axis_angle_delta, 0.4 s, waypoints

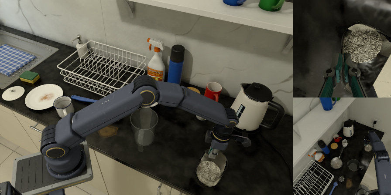R 649 -108 934, 0 0 -100, -50 -87 0, 6. Camera 257 -434 1700, 23 66 -72, 95 -32 1

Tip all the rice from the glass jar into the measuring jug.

position: 0.0 0.1 0.2; rotation: -0.55 -0.24 0.80 0.2; gripper: 0.0
